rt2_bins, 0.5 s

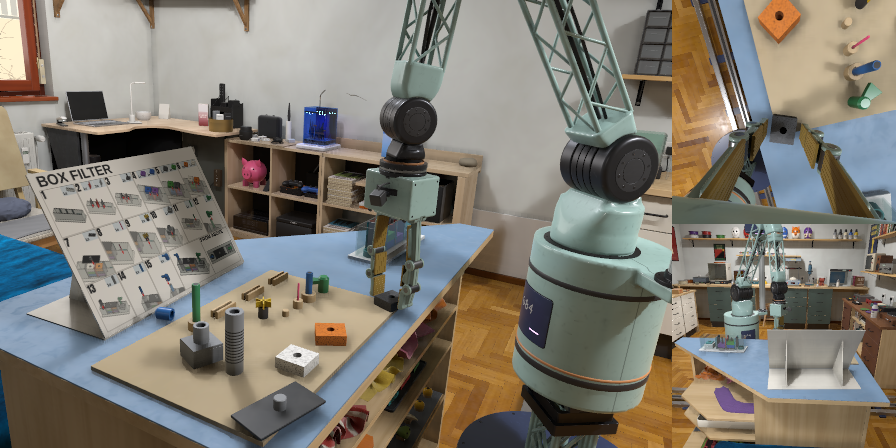R 495 74 42, 0 0 -100, 56 -83 0, 64. Base. Camera 751 1014 465, -14 -95 -29, -99 13 6

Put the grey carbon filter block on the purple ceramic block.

0 128 128 128 128 128 128 207 128 128 128
